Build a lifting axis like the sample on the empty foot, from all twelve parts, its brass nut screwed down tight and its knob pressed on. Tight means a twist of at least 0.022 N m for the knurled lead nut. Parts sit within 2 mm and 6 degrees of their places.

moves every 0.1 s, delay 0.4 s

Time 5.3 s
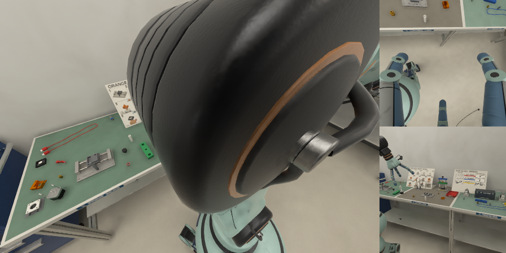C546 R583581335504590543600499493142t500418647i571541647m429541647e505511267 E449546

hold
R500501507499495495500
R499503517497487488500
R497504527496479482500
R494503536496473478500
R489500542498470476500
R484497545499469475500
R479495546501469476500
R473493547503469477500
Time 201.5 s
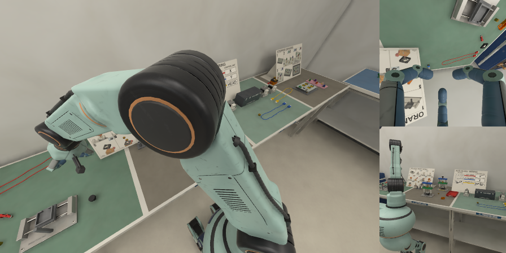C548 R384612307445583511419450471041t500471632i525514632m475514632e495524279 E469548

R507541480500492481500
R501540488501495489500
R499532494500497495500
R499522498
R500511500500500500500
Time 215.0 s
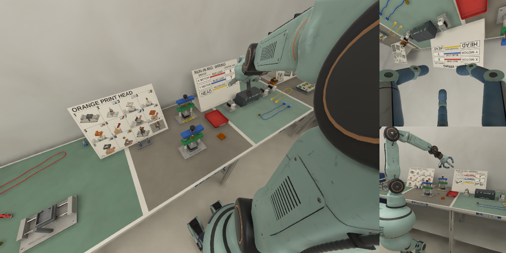C548 R562572393516560578408480535060t500462639i532519639m467519639e538506263 E469548

hold
hold
hold
hold
hold
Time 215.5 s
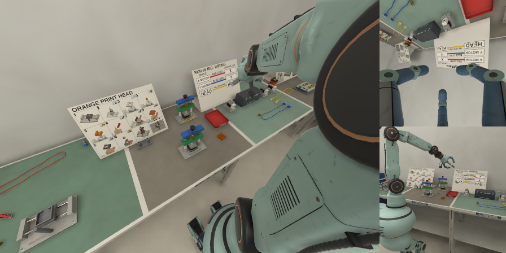C548 R564572393518560578409481537060t500462639i532519639m467519639e538507263 E469548

hold
hold
hold
hold
hold
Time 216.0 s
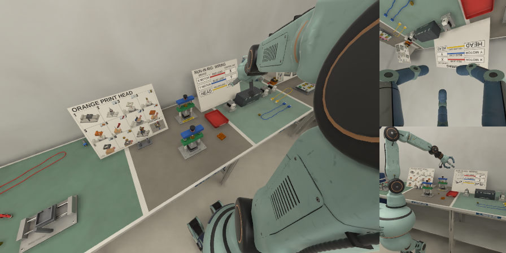C548 R564572393519560578409481537060t500462639i532519639m467519639e538507263 E469548

hold
hold
hold
hold
hold
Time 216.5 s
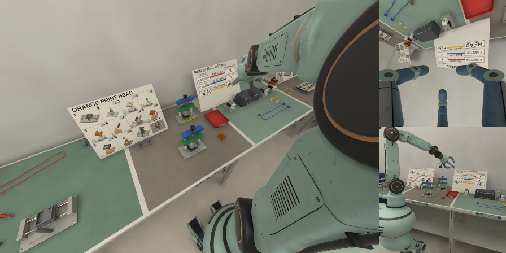C548 R564572393519560578409481537060t500462639i532519639m467519639e538507263 E469548

done
